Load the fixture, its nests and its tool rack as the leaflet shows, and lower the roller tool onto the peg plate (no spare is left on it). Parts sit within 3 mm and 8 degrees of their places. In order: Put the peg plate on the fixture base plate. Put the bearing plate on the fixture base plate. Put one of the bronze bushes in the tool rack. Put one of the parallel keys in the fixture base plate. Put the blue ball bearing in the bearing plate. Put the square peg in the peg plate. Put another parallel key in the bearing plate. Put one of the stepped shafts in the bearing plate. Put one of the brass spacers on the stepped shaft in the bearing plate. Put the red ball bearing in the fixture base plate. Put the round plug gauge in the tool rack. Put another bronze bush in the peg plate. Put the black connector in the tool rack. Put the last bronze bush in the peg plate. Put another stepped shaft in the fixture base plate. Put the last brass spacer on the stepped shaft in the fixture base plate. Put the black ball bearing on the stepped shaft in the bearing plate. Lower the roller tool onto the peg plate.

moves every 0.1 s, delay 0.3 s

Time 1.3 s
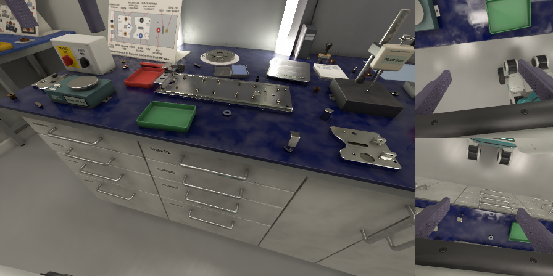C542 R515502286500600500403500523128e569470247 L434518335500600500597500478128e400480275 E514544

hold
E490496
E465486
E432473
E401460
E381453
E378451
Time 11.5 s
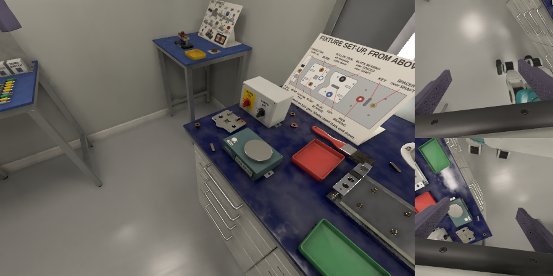C544 R501501289500600500400500499128e563470264 L411517317500600500600500501128e393480252 E500546

B501500449
B500500442
R501500500 L501500500 B500500435
L501500500 B500500430
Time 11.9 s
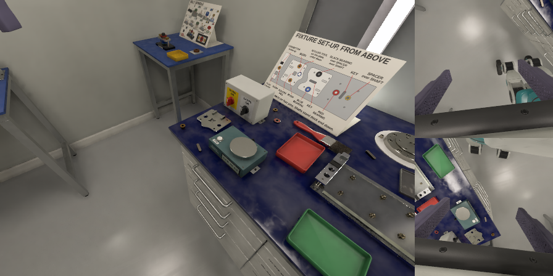C544 R502501289501600500400501499128e563470264 L411517318500600500600500501128e393480251 E500546

B500500426
B500500423
B500500422
B500500421
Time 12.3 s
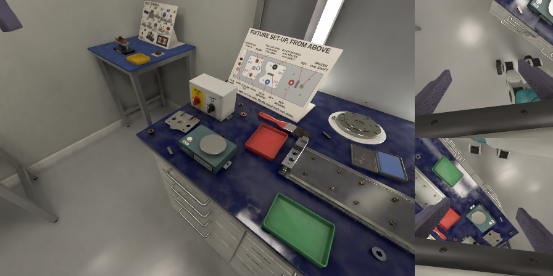C544 R502501289500600500400500499128e563470264 L412517318500600500600500501128e393479252 E500546

B500500422
B500500424
L500500500 B500500427
B500500431
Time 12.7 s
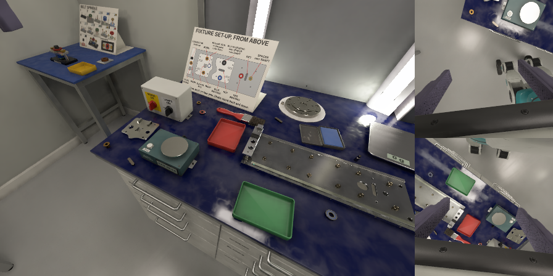C544 R502501289500600500400500499128e565470262 L412517318500600500600500501128e394479255 E500546

B500500436
B500500442
B500500450
B500500458
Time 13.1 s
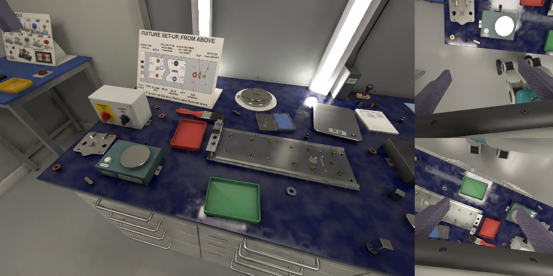C544 R502501289500600500400500499128e563470264 L412517318500600500600500501128e393479252 E500546

R499500500 B500500467
L499500499 B500500476
B500500485
R499500500 L498500499
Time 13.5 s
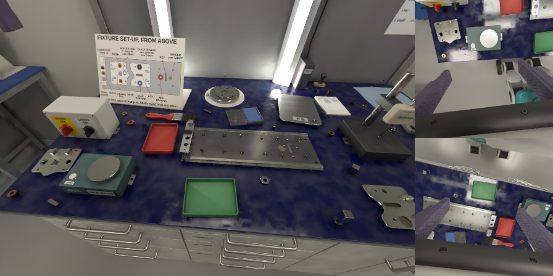C544 R502501289500600500400500499128e563470264 L412517318500600500600500501128e393479252 E500546

hold
hold
hold
hold
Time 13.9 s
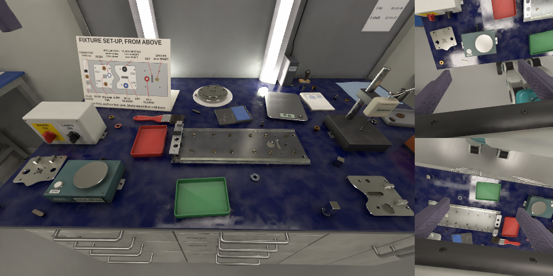C544 R502501289500600500400500499128e563470264 L411517317500600500600500501128e393480251 E500546

hold
L498500500
L495499499501499500500
L490498499502497500500
L485496498503495500500e495500491
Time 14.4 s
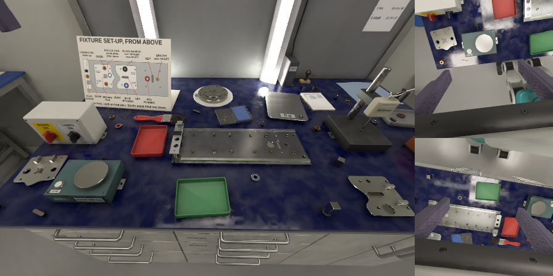C544 R502501290500600500400500499128e563470264 L411517317500600500600500501128e393480251 E500546

L480496497503494499500e494499487
L476495496504493499500e492500485
L471495495505492499500e489503482
L467496493506491499500e488504480
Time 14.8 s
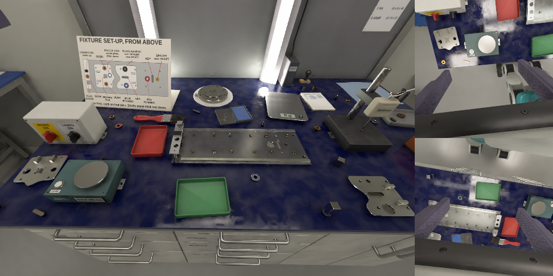C544 R502501290500600500400500499128e563470264 L407516317500600503600500506128e391480249 E500546

L463497491506490498500e487505477
L460499489506490498500e486507476
L458501487506489497500e485510475
L456505486506488497500e484513474
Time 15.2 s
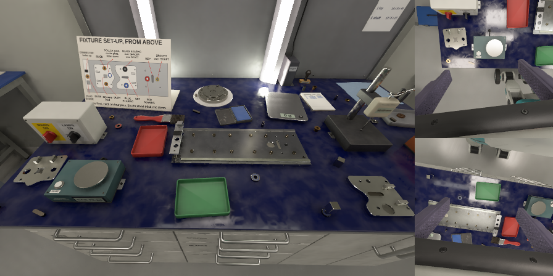C544 R502501290500600500400500499128e563470264 L395514314502599510598497518128e386481241 E500546

L455509485506488496500e483516474
L455513484506489495500e483519474
L456518484506489495500e484522475
L459524485505489494500e484525478
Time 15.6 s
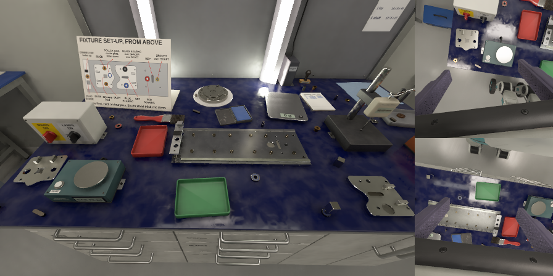C544 R502501290500600500400500499128e563470264 L376515308504598521594489533128e380485230 E500546

L463529487505490493500e484528481
L467535490504492493500e484531484
L472540492503494492500e485532488
L478544495501496492500
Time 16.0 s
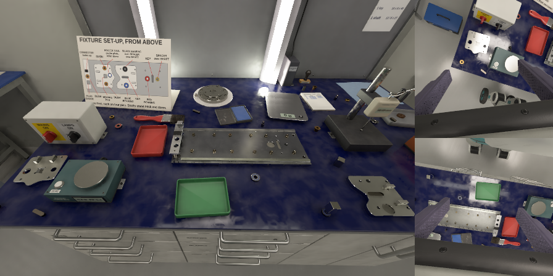C544 R502501290500600500400500499128e563470264 L357523301508595531585477547128e372496219 E500546

L484546499500497493500
L490549502499499493500e489534502
L497549505498502493500e490534507
L504549508497504494500e492532512
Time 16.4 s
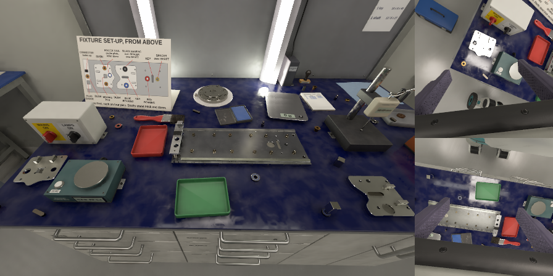C544 R502501289500600500400500499128e563470264 L345540298517591537577464553128e365510213 E500546

L510547511496506495500e494529516
L515543514496508496500e494527521
L518538517496510497500e497522524
L520533519496510499500
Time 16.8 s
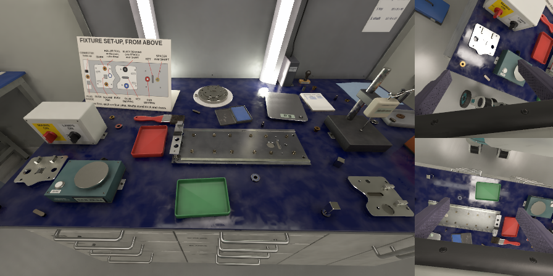C544 R502501290500600500400500499128e563470264 L343562300528589535573456552128e361525216 E500546

L521528521496511501500
Re500499500 L521521521496512502500e502509529
L520516521497511504500e503502528
L521512523497513506500e505498530
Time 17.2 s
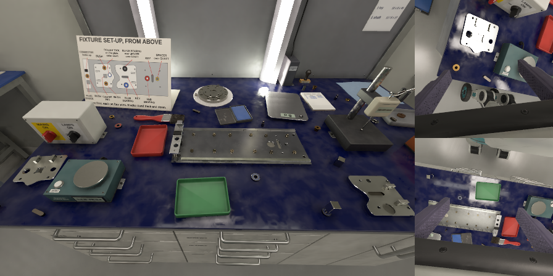C544 R502501290500600500400500499128e562470264 L350579307537589525578455544128e359535226 E500546

Re502498501 L518507521497512507500e505495529
Re501501501 L513503518497510507500e506493524
Re500503500 L509498517498510508500e506490523
L506495515499509509500e507487520
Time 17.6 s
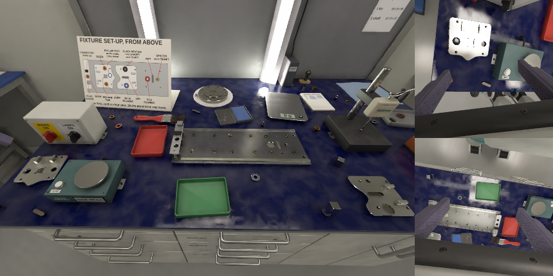C544 R501502289501600500400501499128e563470264 L359587317536592514587462531128e361538239 E500546

L504493513499508509500e506487517
L502491511499507509500e506487515
L500491510499506509500e506486513
L498489509499505509500e507487511
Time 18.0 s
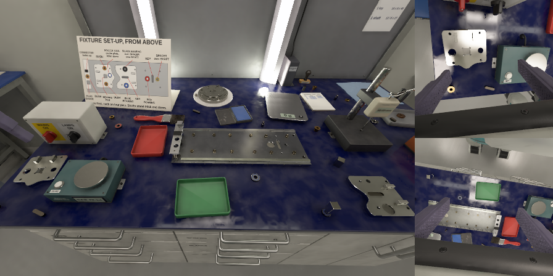C544 R502501290500600500400500499128e562470264 L363586324526597505595474518128e363533249 E500546

L497488508499505508500e507487509
L496489506500504507500e505489507
L496490504500503506500e504490505
L497492503500502505500e503491504
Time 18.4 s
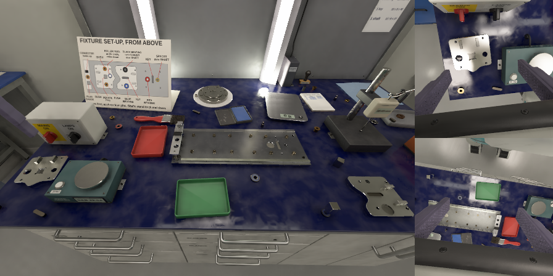C544 R502501290500600500400500499128e563470264 L363582329512599501599488509128e366527255 E500546

L497493503500501504500
L498495502500501503500
L499498501
hold
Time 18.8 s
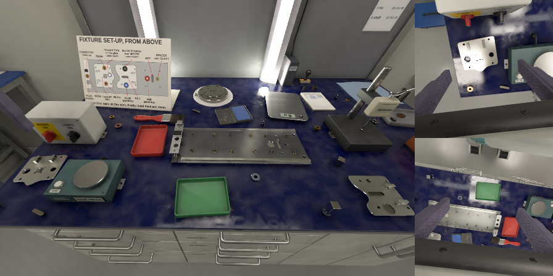C544 R502501290500600500400500499128e562469264 L362577331504600501600496505128e368522257 E500546

L500500500
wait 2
L499504501500500500460
L499508502
L499513503500499500500
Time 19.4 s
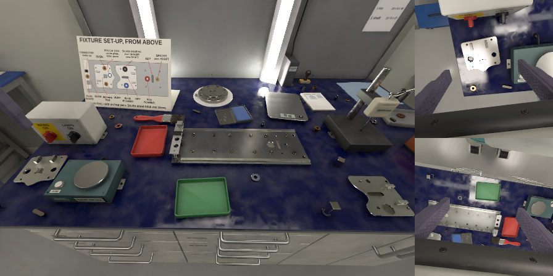C544 R502501290500600500400500499128e563470264 L361576332500600500600500504128e369522258 E500546

L499516504
L499521505500498500500
L499525506
L498527507500498500500
